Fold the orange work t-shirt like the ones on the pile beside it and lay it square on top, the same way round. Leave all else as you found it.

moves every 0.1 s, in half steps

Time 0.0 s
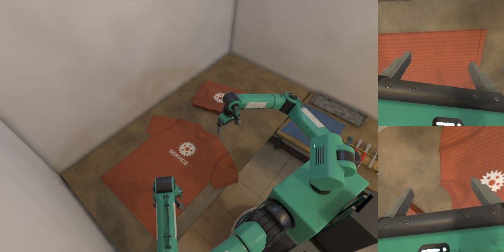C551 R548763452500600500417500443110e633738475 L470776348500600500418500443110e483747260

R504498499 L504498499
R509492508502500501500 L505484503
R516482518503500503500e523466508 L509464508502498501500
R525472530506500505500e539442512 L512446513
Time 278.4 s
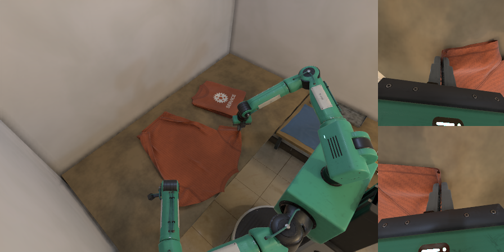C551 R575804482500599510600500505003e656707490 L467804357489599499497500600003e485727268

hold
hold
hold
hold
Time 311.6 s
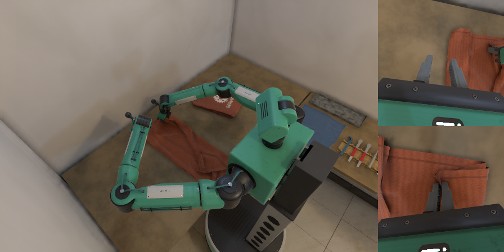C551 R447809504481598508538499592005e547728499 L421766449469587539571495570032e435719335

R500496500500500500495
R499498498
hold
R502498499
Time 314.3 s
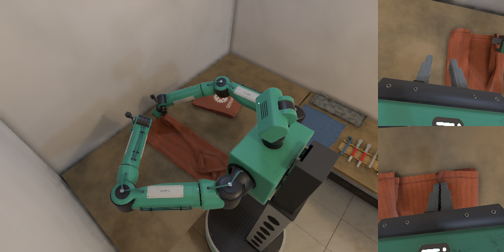C551 R440803509475594524560496580002e544724495 L422766449469587539571495570032e435719335

R495514510508518500500
R496516507506514500500
R497516505506510500500
R501508504504506501500
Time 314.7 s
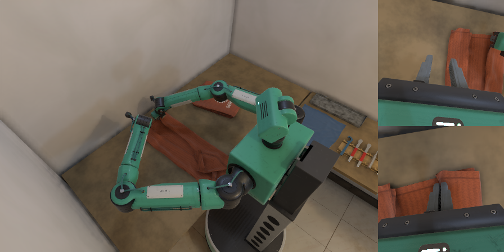C551 R438807511479593531569492572002e540727490 L422766449469587539571495570032e435719335

hold
hold
hold
R501498496500500500515
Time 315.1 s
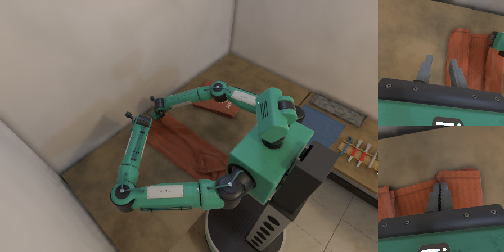C551 R438807511479592532569492572002e539727489 L422766449469587539571495570032e435719335

R498500492500500500516
R497500490 L502498499
R498498492500500500509
R498498492
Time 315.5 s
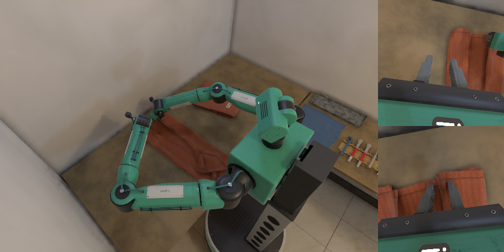C551 R437807510479592532569491572027e538728488 L421766449469587539571495570032e435719335

R497498490 L506498500500500500503e500496506
R496494485e493506483 L518500497498502501503e499494504
R494486481e489498482 L531504493498502499495
R504478484499500502500 L541506492495502497500
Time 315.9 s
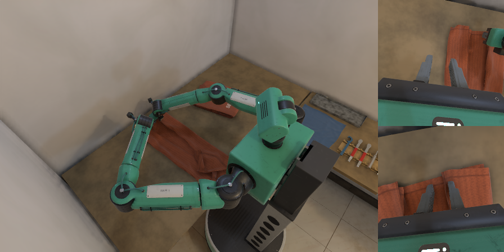C551 R435807507479593532569491572027e537728486 L425767449469587538572495570029e435718335

R512468492495498506504 L548504492495504497497
R521462502493498506500 L552506493493504498500
R527458507493496506503 L554508493493504498500
R531460512493496506500 L556510492493504496500
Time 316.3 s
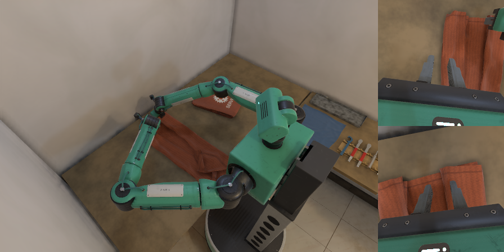C551 R439799507475593528568497573034e542720494 L435769447472589535573497568026e434718336

R534466515493498504504 L560512491493504496495
R536474517495498504500 L564512490493506496500
R537480520497498503503 L566514491491506496496
R538482524497498503500 L568514491491506496500
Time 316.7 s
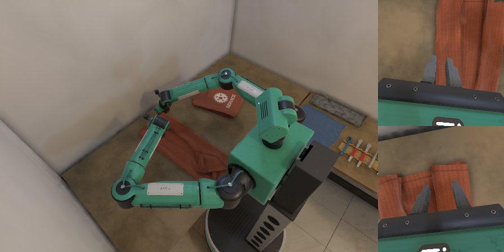C551 R446793510471593524567501574041e551715503 L448772445476592531576498565017e434719340

R539486526495498504503 L570516490490506495497e501496525
R537490527497498503500 L572518489490506495500
R535492527497498503500 L574518489491506496497
R531494526 L576518488491506496500
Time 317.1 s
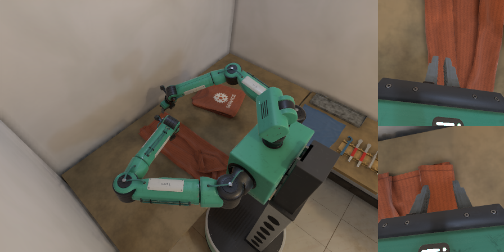C551 R453791516469593521566505575044e560713510 L463776443480595525579500562011e435719346

R525496522 L574518489490506495500
R516498512498500501500 L578520488492508494500
R507498502498498501505 L580520487492510494500
R504498499 L583518486493510496500
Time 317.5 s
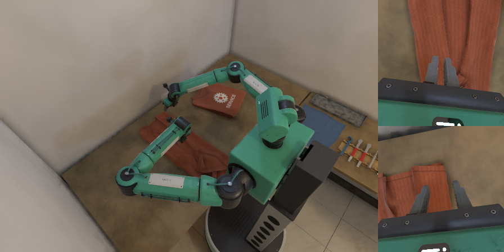C551 R456791520468593520565506576045e563713513 L480780441485597520582501557011e436721354

L585518485491510496500
R502498501500502500497 L587520485491512496500
R502498499 L587520485492512494500e513512552
L582520487492510494500e516510554
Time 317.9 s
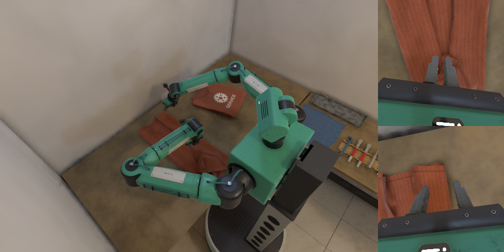C551 R456791520468593520566506575046e563713513 L498785438490598515587501550011e438723365

L578520488493510496500
L569522492493510496500
L559524495493510496500
L549526498493510496500
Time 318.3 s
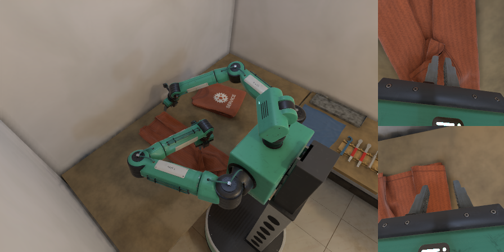C551 R456791520468593520566506575046e563713513 L513790437494599510590501543011e442727377

L542528500494510495500
L532528503494508495500
L523528506494508495500
L515532508493508498500
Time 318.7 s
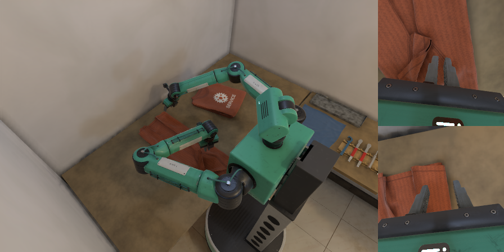C551 R456791520468593520566506575046e563713513 L520796438497600505593500537011e445732383

L512536507491508498500
L507538504493506496500
L505534503495504497500
L494520500498502499500
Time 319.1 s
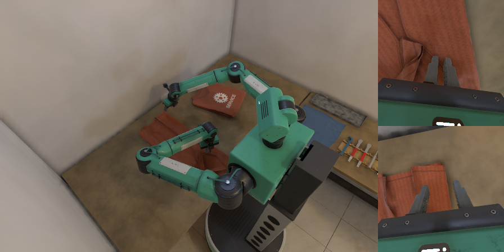C551 R456791520468593520566506575046e563713513 L521805439500600500595500532011e448737386

L484506494
L474500491500500500500
L469498488
L465498487
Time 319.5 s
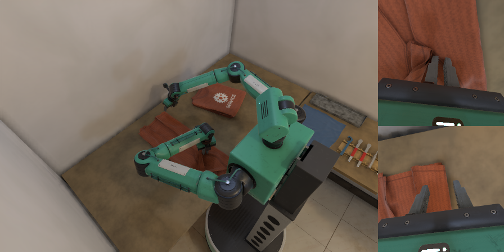C551 R456791520468593520565506575046e563713513 L516806438500600499595500532011e445736381

L463500488
L461500488
L461498487
L460498485
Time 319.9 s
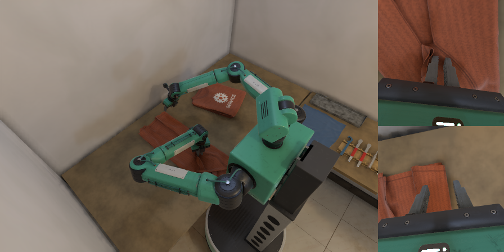C551 R456791520468593520566506575046e563713513 L508806435500600499595500532011e441735373

L460500485
L461500487
L463498486
L465498487
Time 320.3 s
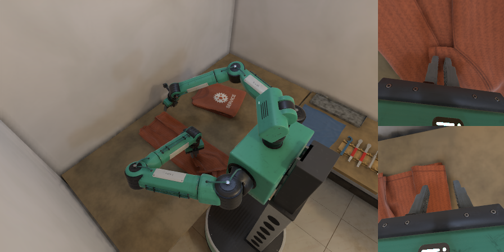C551 R456791520468593520566506575046e563713513 L499806432500600499595500532011e439734364

L469498488
L472500489
L477496492501500502504
L472480491505494503500
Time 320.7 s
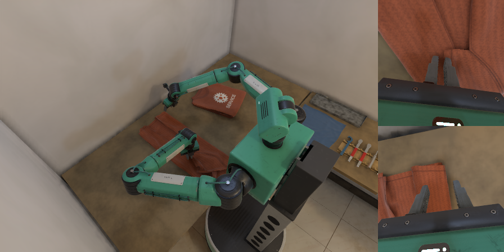C551 R456791520468593520566506575046e563713513 L492806430500600499595500532015e437732358

L464460492509488504506
L455444495512482505500e487464450
L447436497514478506507
L443430504517478508500
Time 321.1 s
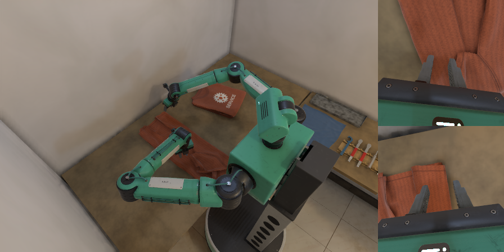C551 R456791519468593520565506575046e563713513 L483795429496600508590500544028e435726347

L442432509517480510504
L449440511515482510500
L458452512513484509500
L478472509
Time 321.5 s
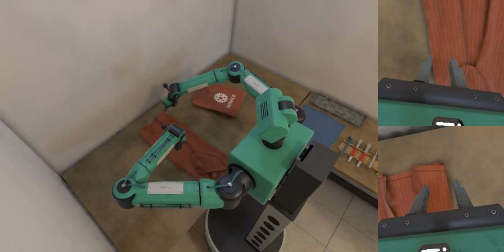C551 R456791519468593520566506575046e564713513 L471782431488597518583500556032e434720339

L494490502
L502498499501500502500
L502498499
hold
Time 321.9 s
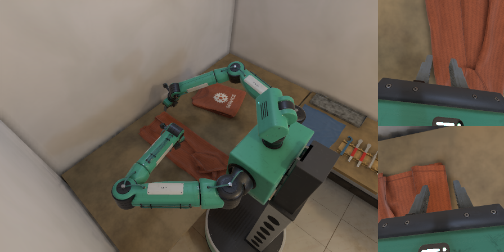C551 R456791520468593520566506575046e563713513 L470781431486597519582500557032e434720339

L501498502500500500505
L484500511500498500500
L466500520502496499500
L453500531504494501500
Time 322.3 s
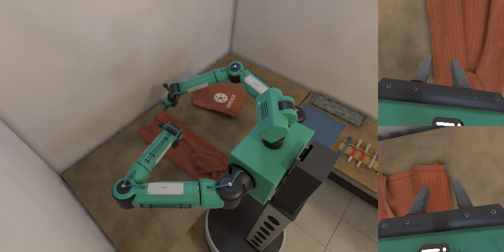C551 R456791519468593520566506575046e563713513 L466781433486597520582500558037e434720339

L446498537506494500500e500498506
L441498540506494500500
L436498544506494500506
L435502548506494500500
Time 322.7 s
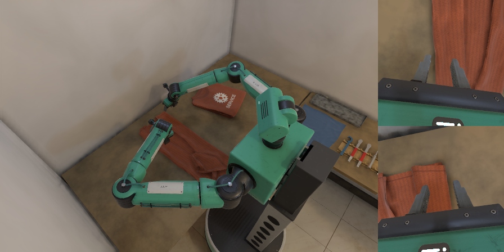C551 R456791519468593520566506575046e563713513 L453782442486596523579497561043e434720341

L432500553506492500500
L433500557506492500500
L436502558506492500500
L440508559504492501500e506508548
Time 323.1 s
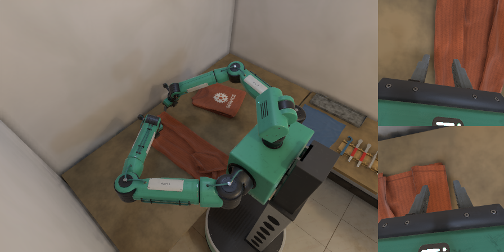C551 R456791520468593520566506575046e563713513 L437783454485595526575494566043e435722347

L442514559502494501505e508508556
L444520558501496502500e511512557
L449528553501494502500e512520563
L452528549e514518561
